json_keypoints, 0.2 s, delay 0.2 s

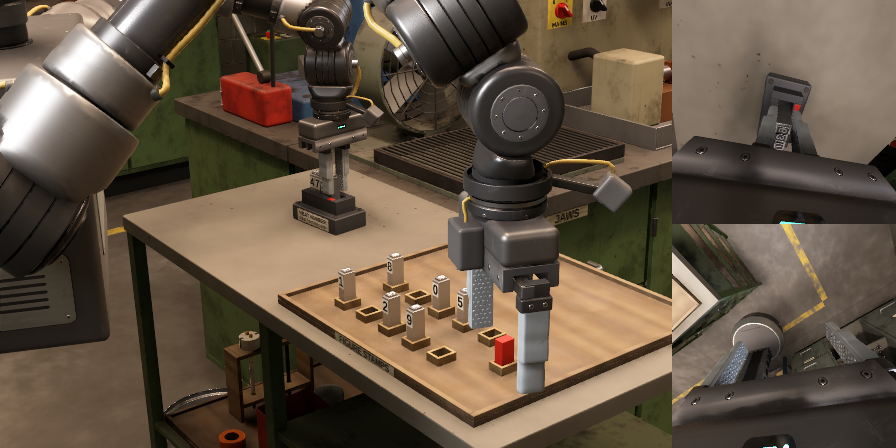R 461 -389 1089, 0 0 -100, 0 -100 0, 110. L 503 545 924, 0 0 -100, -88 -47 0, 19. Camera 173 -1159 1510, 18 92 -35, 98 -20 -4
{"right": {"points": [461.5, -388.7, 1209.4, 461.4, -323.7, 1089.4, 461.4, -453.7, 1089.4]}, "left": {"points": [503.0, 545.3, 1043.5, 485.7, 535.8, 923.6, 520.5, 554.2, 923.5]}}

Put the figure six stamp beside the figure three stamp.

{"right": {"points": [461.3, -388.9, 1209.4, 461.3, -323.9, 1089.4, 461.2, -453.9, 1089.4]}, "left": {"points": [501.4, 546.9, 1037.6, 492.3, 541.7, 917.6, 510.3, 551.3, 917.6]}}
